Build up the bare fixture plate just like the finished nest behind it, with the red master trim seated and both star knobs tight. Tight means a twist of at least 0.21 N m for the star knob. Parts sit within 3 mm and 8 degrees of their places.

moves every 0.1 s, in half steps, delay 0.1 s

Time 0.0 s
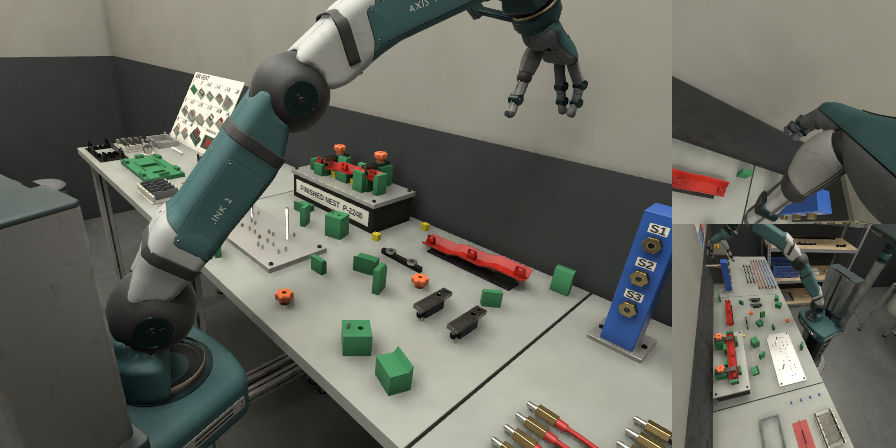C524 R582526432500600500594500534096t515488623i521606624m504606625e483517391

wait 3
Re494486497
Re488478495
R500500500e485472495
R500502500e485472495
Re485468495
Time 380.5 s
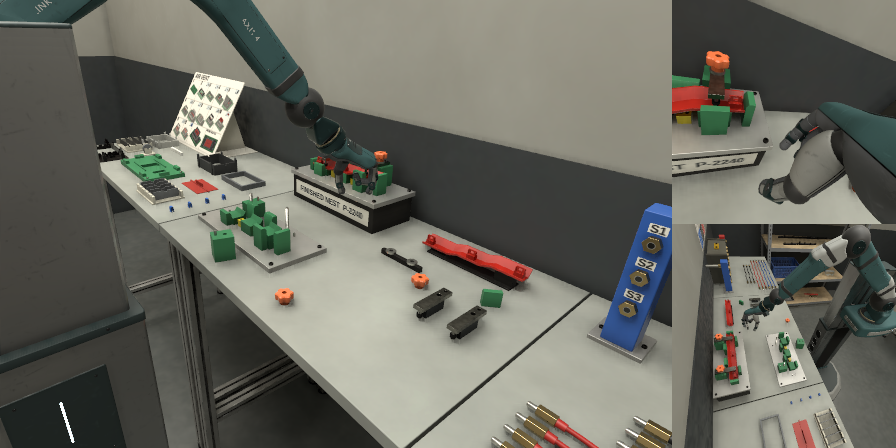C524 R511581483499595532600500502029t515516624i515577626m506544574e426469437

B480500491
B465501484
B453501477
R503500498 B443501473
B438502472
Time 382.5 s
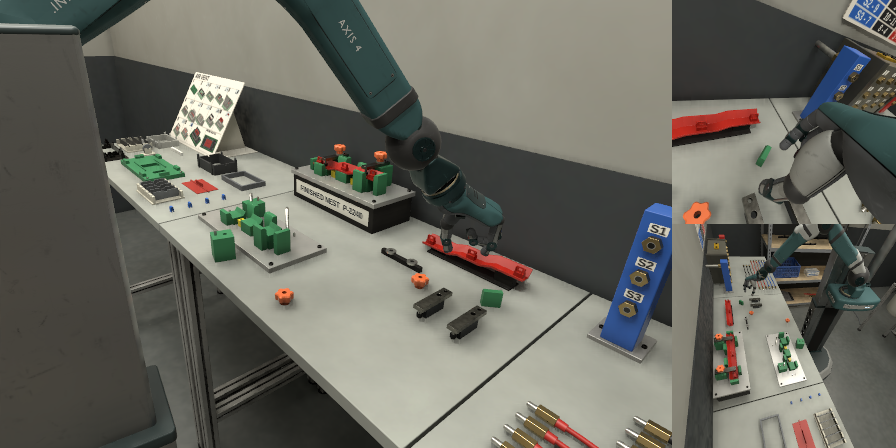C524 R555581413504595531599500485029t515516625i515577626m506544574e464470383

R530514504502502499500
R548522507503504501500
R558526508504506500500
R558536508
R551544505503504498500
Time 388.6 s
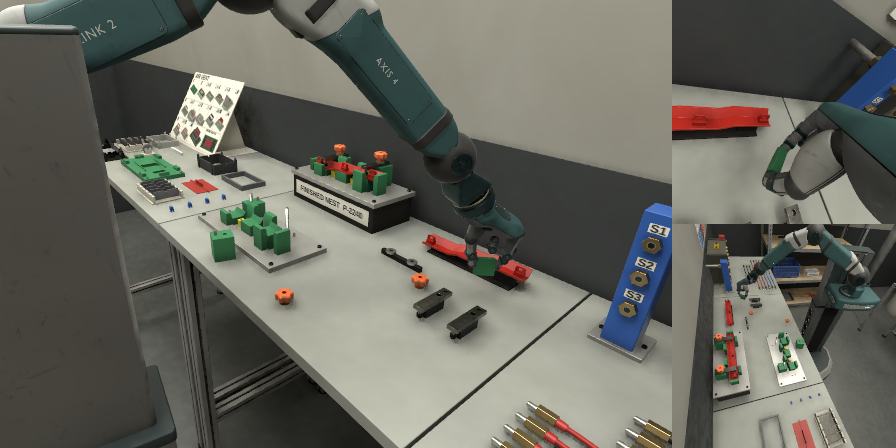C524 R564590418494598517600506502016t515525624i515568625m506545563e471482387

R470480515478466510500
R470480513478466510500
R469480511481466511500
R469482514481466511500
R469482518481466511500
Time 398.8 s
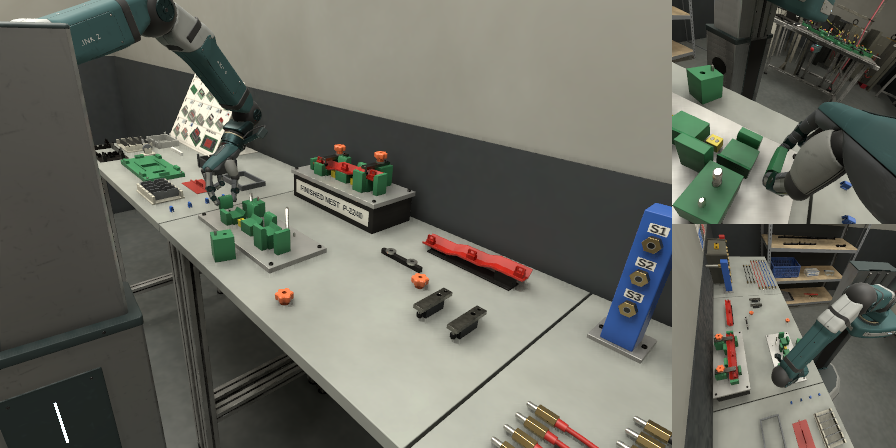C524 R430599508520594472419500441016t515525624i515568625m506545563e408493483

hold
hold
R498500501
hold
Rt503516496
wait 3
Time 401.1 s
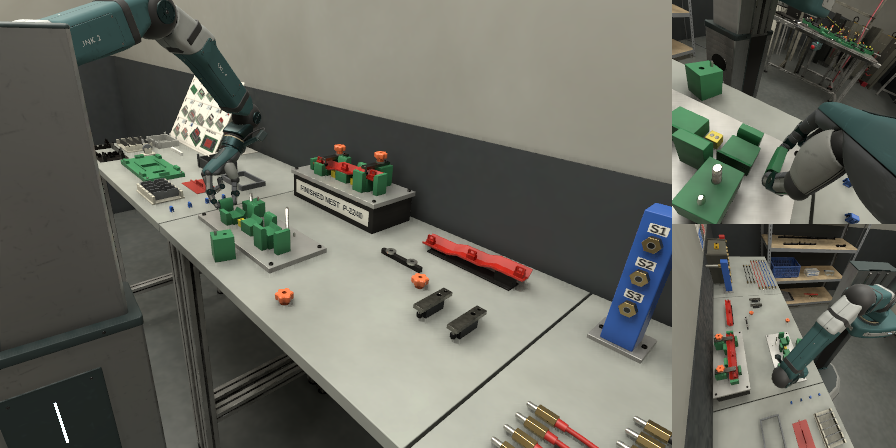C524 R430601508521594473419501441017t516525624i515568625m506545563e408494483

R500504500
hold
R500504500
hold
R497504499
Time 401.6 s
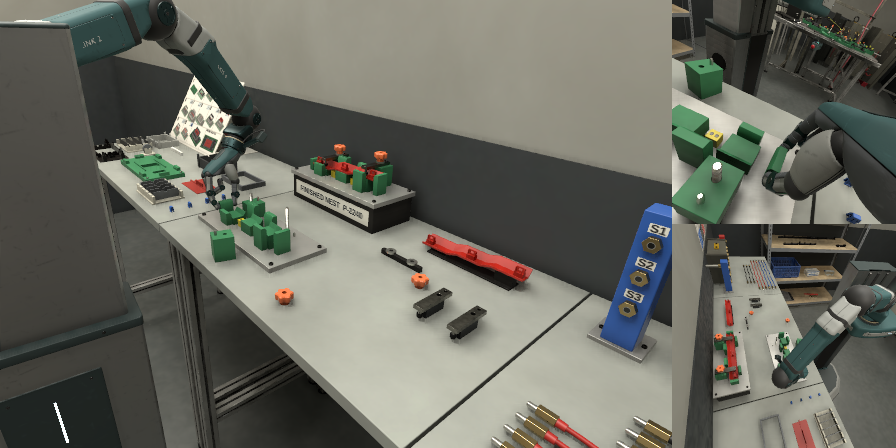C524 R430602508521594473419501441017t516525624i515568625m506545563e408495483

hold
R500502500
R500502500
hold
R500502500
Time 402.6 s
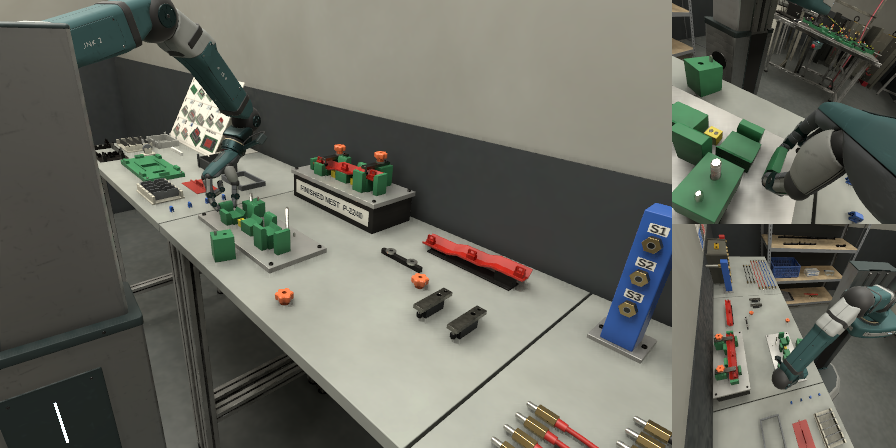C524 R430603508521594473419501441017t516524624i515568625m506545563e408496484

Rt500501500i500500501
R500498500t500498500i500502500
Rt500496500i500503500
Rt500493500i500506499m500499503
Rt500494500i500507500m500499507
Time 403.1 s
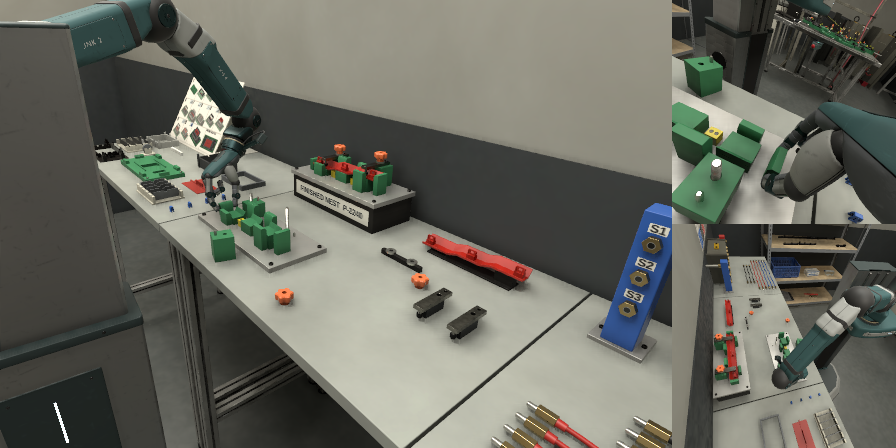C524 R430603508521594473419501441023t515520624i515572625m506545563e408496484

Rt500497500i500504500m500498507
Rm500499507
Rm500500505
hold
hold
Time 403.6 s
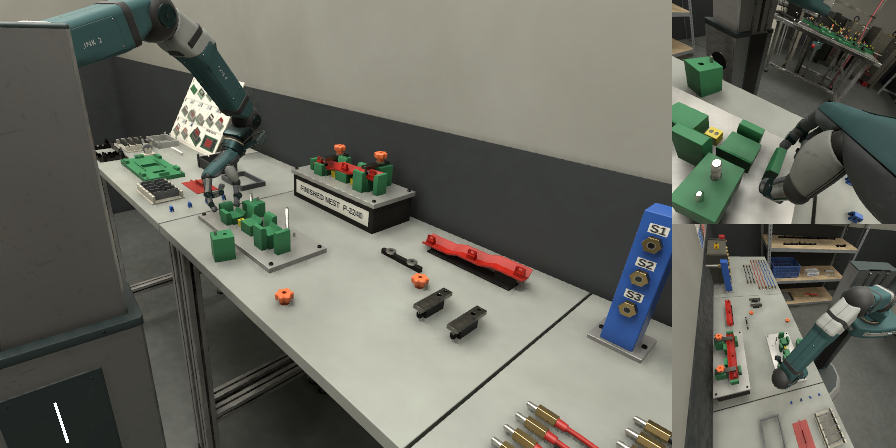C524 R430603508521594473419501441027t515517624i515576625m506543574e408496484

hold
Rm500500501
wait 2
R500496500
R500490500
R500472500
R499452498
R502430492
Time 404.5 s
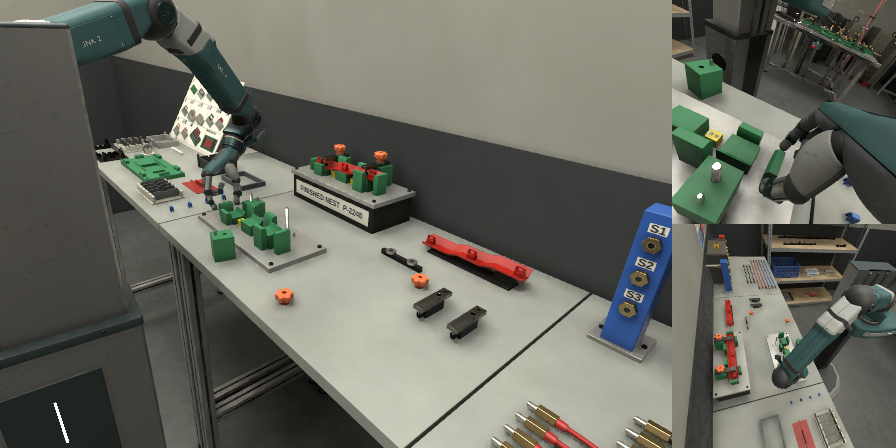C524 R430599508521594473419501441027t515517624i515576625m506543574e407492482

R504418479501500502500t500498500i500502500
R509426451505502504500
R513444426507504505500t500497500i500503500
R514462409509506504500
R514472404509508504500t500497500i500503500
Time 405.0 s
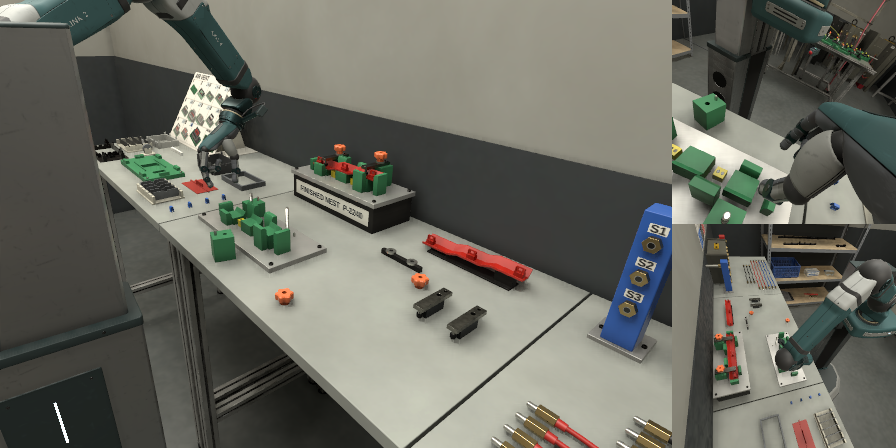C524 R432582497518596477418502443031t515515624i515578625m506543574e408473470

R516482403509510504500t500498500
R518488407509512504500t500497500i500503500
R520496406508514502500t500498500
R517502405506516503500t500498500i500502500
R515510406506518503500
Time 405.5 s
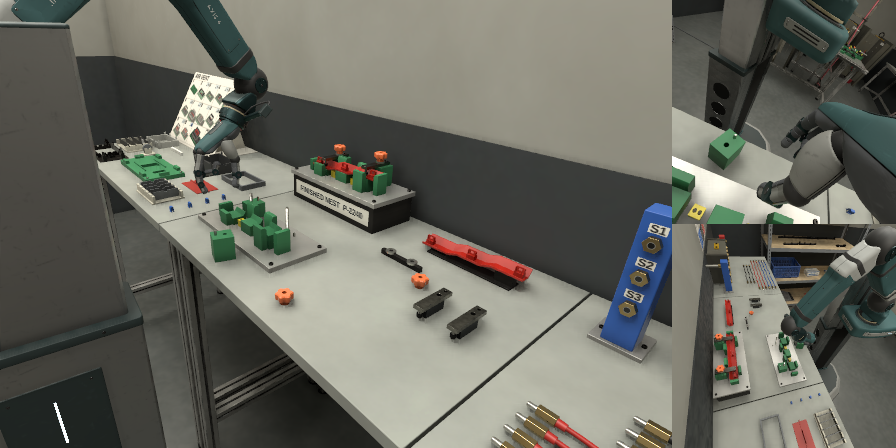C524 R437579472513598484413504452036t515512624i515582625m506543574e411461454

R513522414507516500500t500499500
R507544443504512500500
R499558475
R499552498
R500532504500500500500
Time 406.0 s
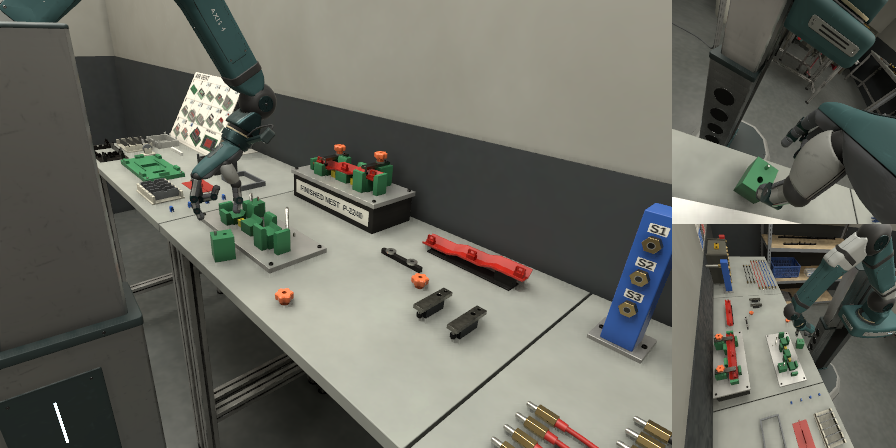C524 R439588456510599487408505461037t515511624i515583625m506543574e419464449

R501516502
R499510498
hold
hold
hold
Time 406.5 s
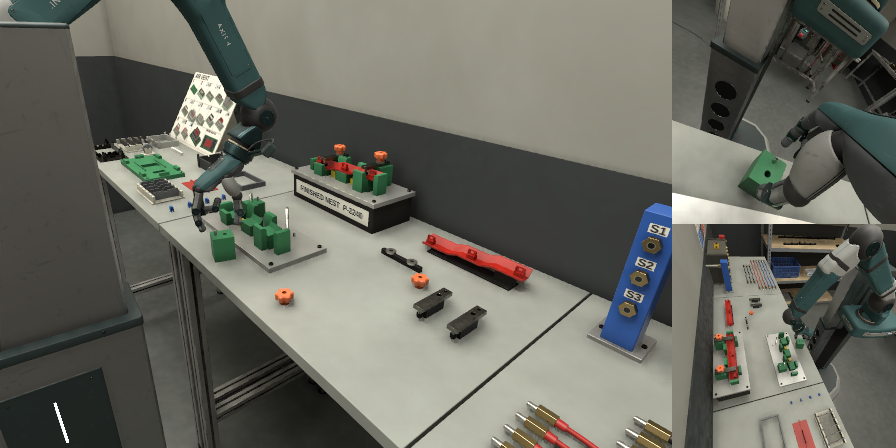C524 R440592457510599487408505461037t515511624i515583625m506543574e420465450

hold
R501504502
R501510502
R501512502
R501512502
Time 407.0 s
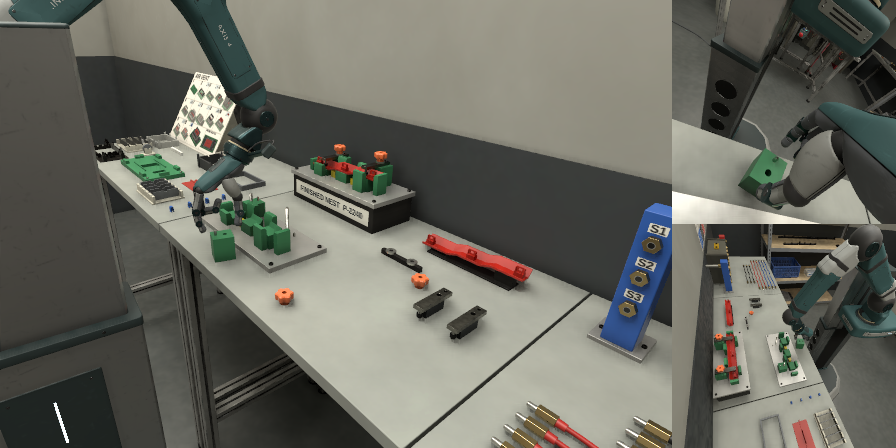C524 R440593457510599487408505461037t515511624i515583625m506543574e421466450

R500512500
R498512501
R498512501
R498512501
R500512500
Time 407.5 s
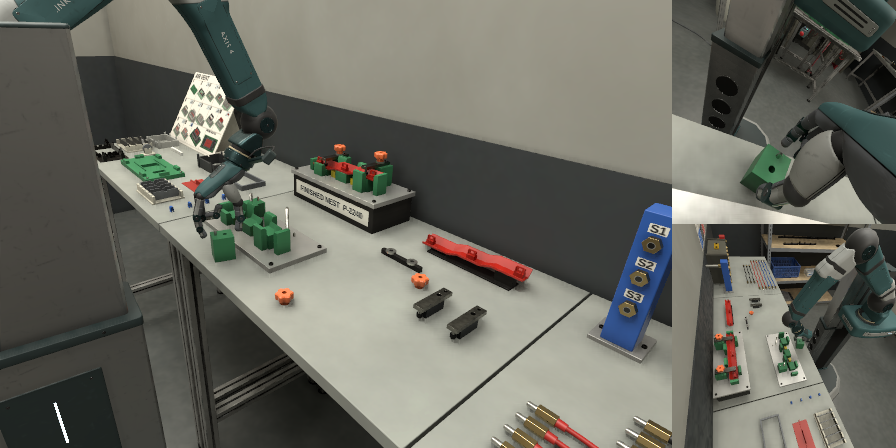C524 R440596457511599487408505461037t515511624i515583625m506543574e422468452

R500512500
R500512500
R500510500
hold
hold
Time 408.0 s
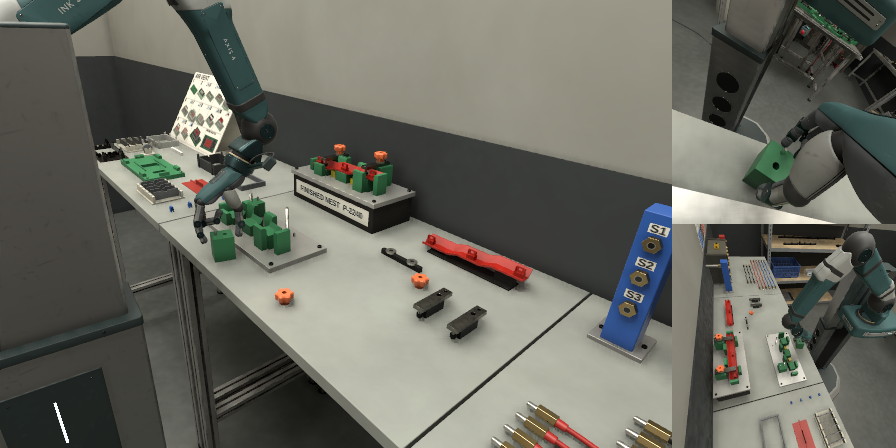C524 R440599457511599487408505461037t515511624i515583625m506543574e423470452

hold
Rt500502500i500498500
Rt500508500i500493500m500500498
R502500499t500505500i500495500m500501500
Rt500504500i500495500m500500501
Rt500503500i500495500m500500501
Rt500503500i500495500
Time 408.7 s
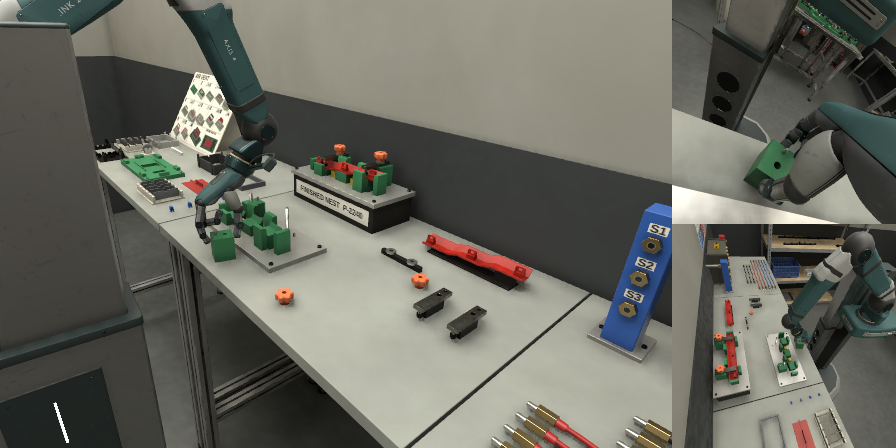C524 R440599457511599487408505461029t515516624i515577625m506544574e423470452

R498500501499500498500t500504500i500495500
Rt500502500i500497500
Rt501510498i501490498m500500498
R500500500500500500500t501517497i502483496m500500497
Rt501520496i502481495m500500497
Rt501521496i502480495m500500497
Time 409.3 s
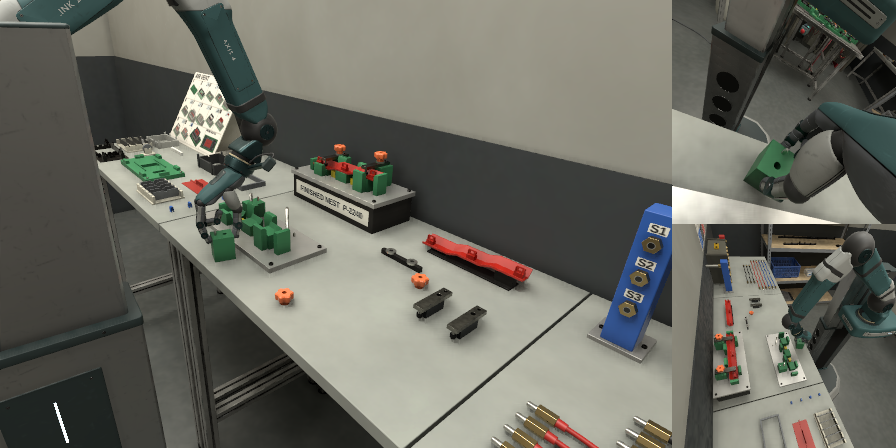C524 R440599457511599487408505461024t515519624i515572625m506544571e423470452

Rm500500497
Rm500500497
Rm500500497
hold
R500498500m500500497
R502496499
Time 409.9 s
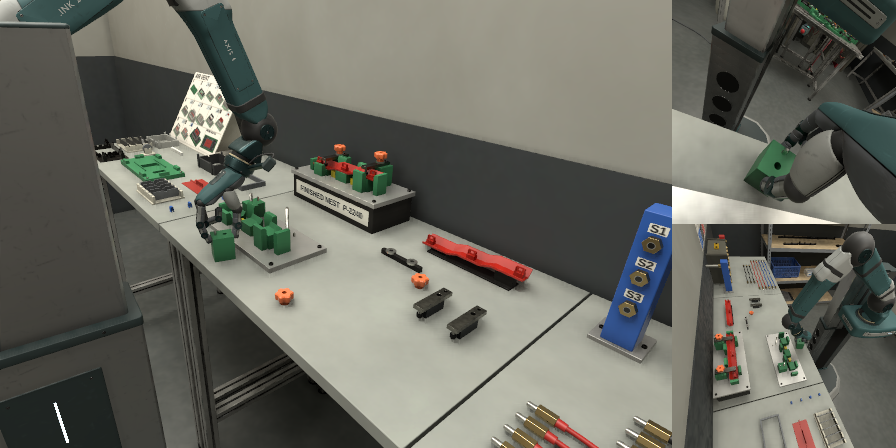C524 R440599457511599487408505461024t515519624i514572625m506544567e423470452

R502488499m500500497
R499472498500506496500
R497452499497510490500
R498430504494518485500m500501499
R501420509493524481500
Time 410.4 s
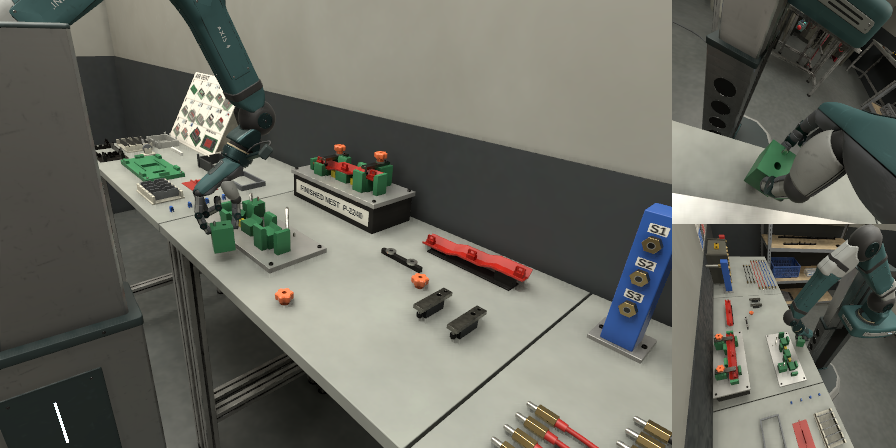C524 R440590457516597484406510468024t515519624i514572625m506544564e418463449

R499434514493526476500
R495456519493528476500
R493474520495530475500
R495482519495532475500
R495484519498532476500
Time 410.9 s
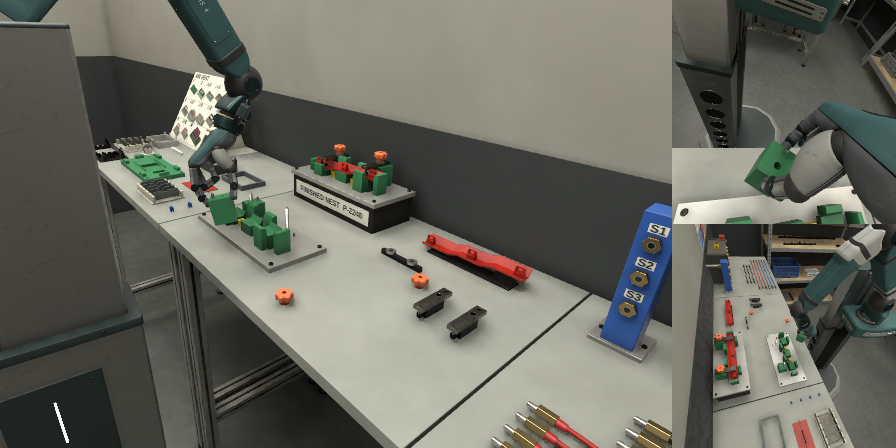C524 R439578462533590472406532494024t515519624i514572625m506545563e408454446

R497482518499532478500
R496482521499532478500
R496482521501534478500
R496482521502534480500
R496484521502534480500
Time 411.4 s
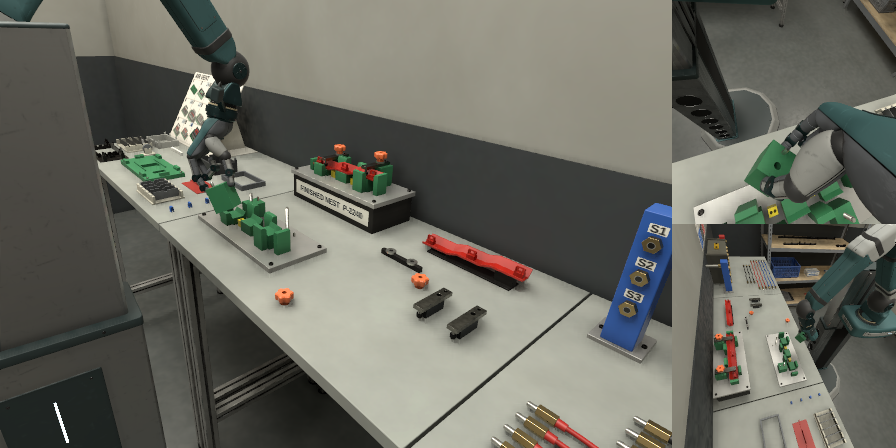C524 R438574467539584462414548518024t515519624i514572625m506545563e401450444

R498484520503534482500
R500484521506534483500
R502486520506536483500
R503488521507536484500
R504490523508536486500
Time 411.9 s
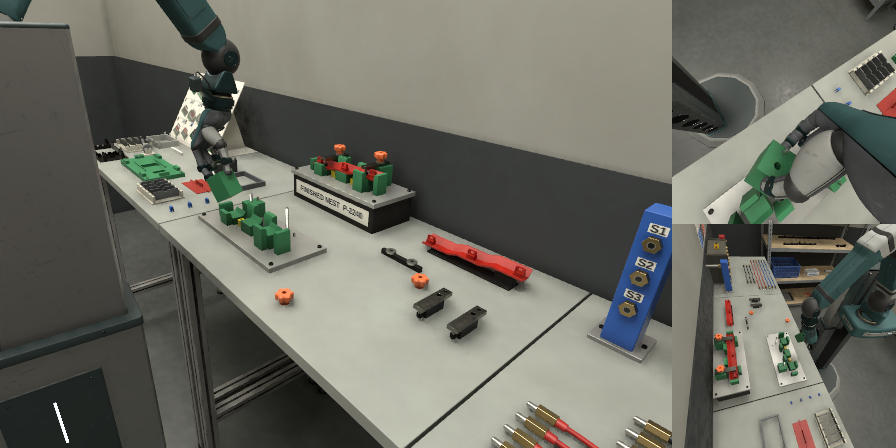C524 R438570472538580453433559545024t515519624i514572625m506545563e397448442

R508492526508536486500
R509494527509536488500
R508498530509536488500
R509500532512536489500
R509500532512536489500
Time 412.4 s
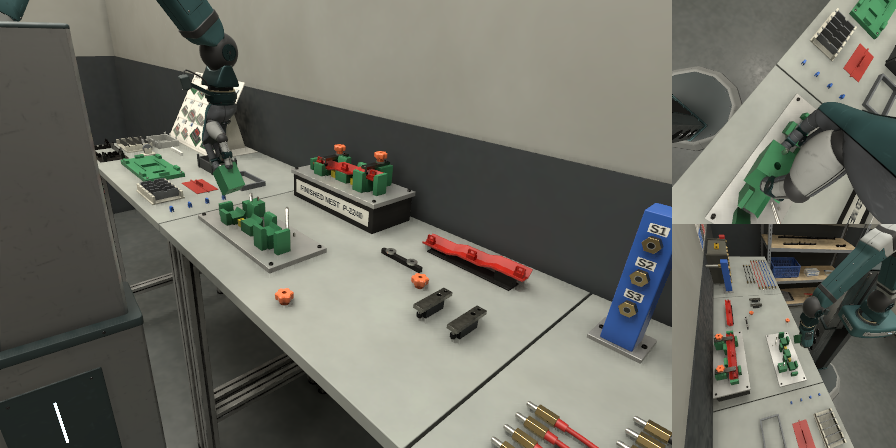C524 R440569479531580448458560568024t515519624i514572625m506545563e396448442

R511498531513536490500
R512498528513536490500
R512500528514536492500
R510500529514536492500
R509500532515536494500
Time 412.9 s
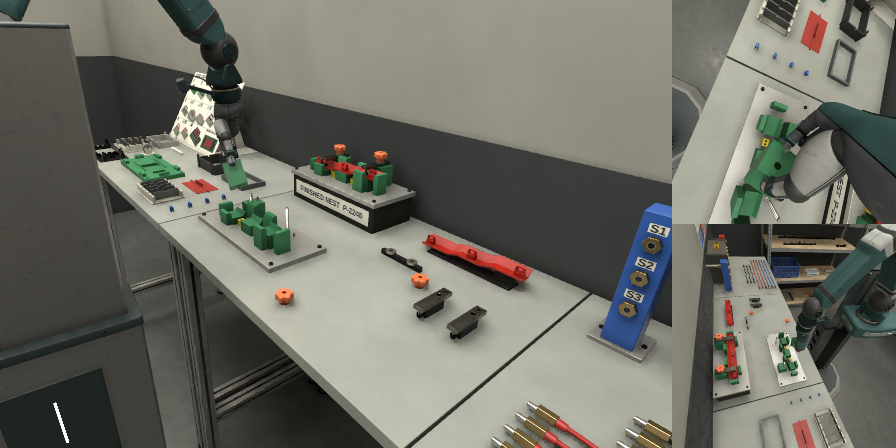C524 R442569487520584449487554583024t515519624i514572625m506545563e396448443

R509500532515536494500
R508500530516536495500
R510498529516536495500
R512498528517534497500
R512498528519534496500
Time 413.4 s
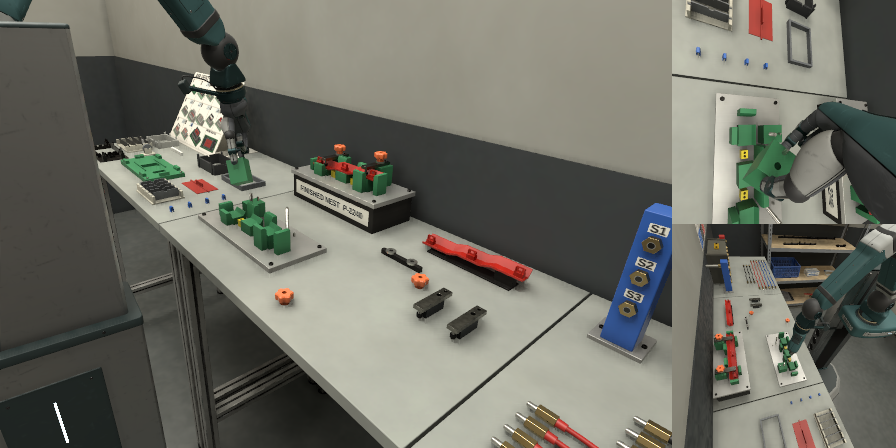C524 R444570495508590457517542589024t515519624i514572625m506545563e396448444

R512498528520534498500
R509498527520536498500
R509498527521534500500
R509500527521534500500t500520495i503480495
R511500526521534500500
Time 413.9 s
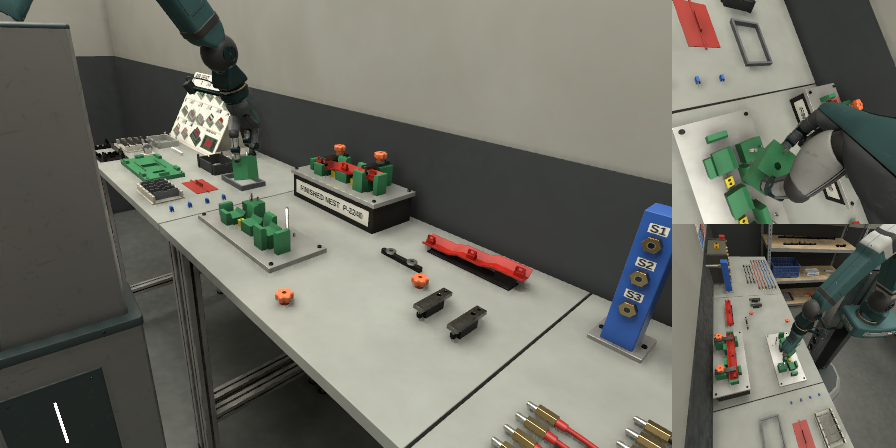C524 R446570502498596472545526585024t515519624i514572625m506545563e396449444

R510498525522534501500
R510498525522532501500
R511500526523532503500
R511504526523532503500
R511504526524532505500
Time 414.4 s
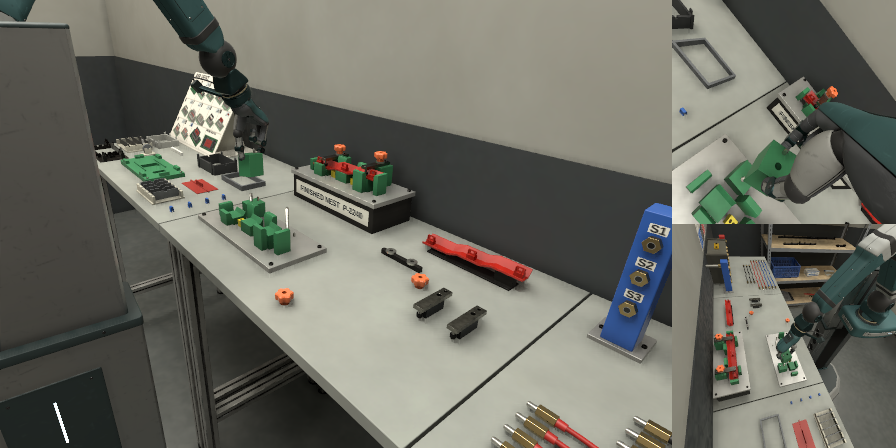C524 R449570511489599495570511570024t513519624i515572625m506545563e397449446

R509502523521528504500
R509500520520524502500
R506500515515518503500
R502500508510512501500
R500500504
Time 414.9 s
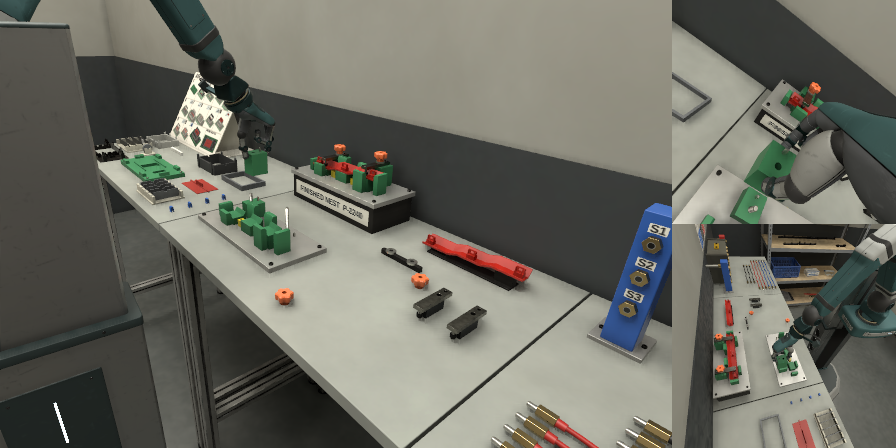C524 R450570515487599510581505559024t513519624i515572625m506545563e398451447

hold
R500500500500500500500t503520495
hold
B499500500
B492500501
